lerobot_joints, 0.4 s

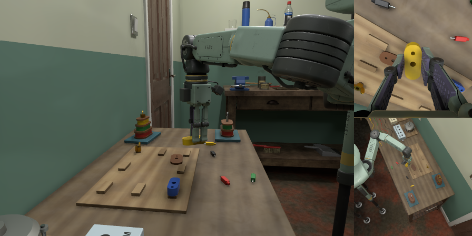R joints -51 102 78 121 74 94 87, 616 -76 903, 0 1 -100, -36 93 1, 29. Torso joints 616. Base. Camera 685 650 1098, -2 -98 -20, -100 2 -1
{"j1.pos": -51.3, "j2.pos": 101.8, "j3.pos": 78.2, "j4.pos": 121.4, "j5.pos": 73.9, "j6.pos": 94.1, "j7.pos": 87.2, "grip.pos": 24, "t1.pos": 616.5, "forward.pos": 0.0, "left.pos": 0.0, "turn_left.pos": 0.0}

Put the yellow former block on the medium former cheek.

{"j1.pos": -39.0, "j2.pos": 107.7, "j3.pos": 78.0, "j4.pos": 122.9, "j5.pos": 68.5, "j6.pos": 90.3, "j7.pos": 56.8, "grip.pos": 17, "t1.pos": 616.5, "forward.pos": 0.1, "left.pos": 0.0, "turn_left.pos": 0.0}
